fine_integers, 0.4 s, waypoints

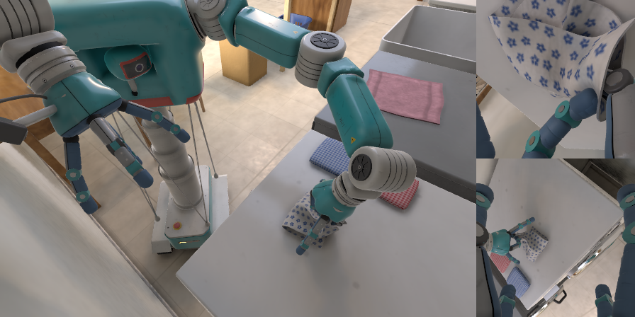R 557 165 327, 40 44 -80, -70 -42 -58, 126, tips 0 -73 123, 73 0 123, 0 73 124, -73 0 123. L 518 450 63, -17 -30 -94, 49 80 -35, 0, tips 0 22 120, 92 0 111, 0 31 88, -93 0 111. Camera 768 296 572, -65 1 -76, 8 100 -6
55723,16519,32718,-22198,11805,-1980,12610,0,-7293,12280,7260,0,12298,0,7269,12359,-7261,0,12296,51765,44988,6296,-8131,-29014,5221,0,0,2247,11980,9240,0,11122,0,3075,8780,-9282,0,11130

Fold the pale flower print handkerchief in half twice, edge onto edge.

55724,16509,32720,-22198,11804,-1975,12610,0,-7338,12314,7292,0,12321,0,7280,12368,-7292,0,12320,51718,43677,5506,-8044,-28367,6928,0,0,1955,11902,9270,0,11098,0,3177,8722,-9355,0,11111
